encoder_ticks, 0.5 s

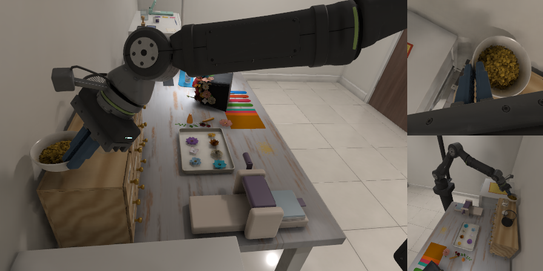R joints -75 50 54 25 43 108, 168 799 273, -13 62 -77, 74 58 34, 6. Camera -201 647 579, 81 -15 -57, -13 -99 8
1195,2612,2659,2332,2538,3273,6

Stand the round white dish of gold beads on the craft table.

1195,2584,2702,2340,2523,3262,0
